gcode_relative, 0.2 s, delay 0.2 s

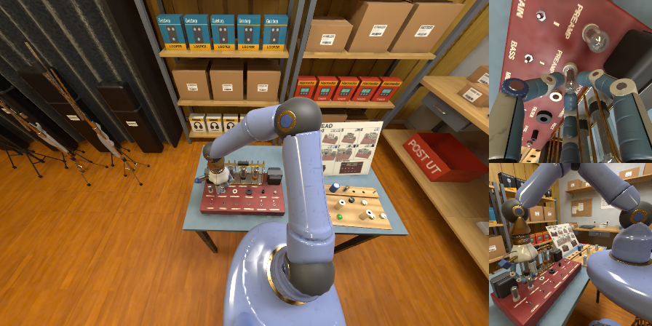R 404 260 109, 1 -1 -100, 100 -9 1, 20, tips 0 -17 146, 16 8 146, -17 10 146. Base. Head 0 52. Camera 15 151 792, 61 0 -79, 0 -100 0

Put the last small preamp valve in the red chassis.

G91 G1 X0.0 Y-8.3 Z40.9 A0.0 B0.0 C0.0 S33.2
